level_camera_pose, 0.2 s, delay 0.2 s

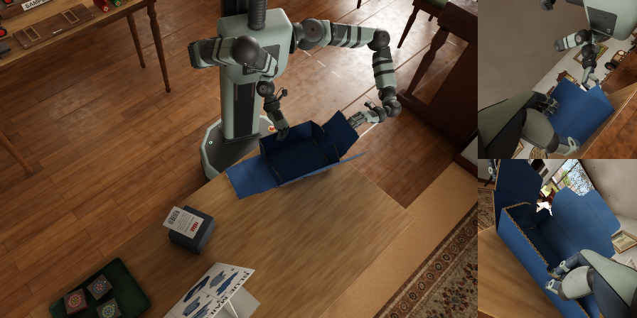R 184 1187 870, 10 98 -19, 45 -21 -87, 0, tips 12 31 104, 18 41 105, 2 40 105, -11 39 102. L 443 1164 897, -73 56 -40, 49 83 26, 59, tips 13 -3 105, 18 -75 106, 3 -75 105, -10 -76 102. Base. Camera 2017, 1 84 54, 100 -1 0
R546797468510598481545479413000t500500500i500500500m500500500r500500500 L611791474427556460549583526059t500500500i500500500m500500500r500500500 B500500500

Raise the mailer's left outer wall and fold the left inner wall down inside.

R546798468510598482545479413000t505537477i498481490m503488493r502494497 L601786470427556461549583526060m500498500
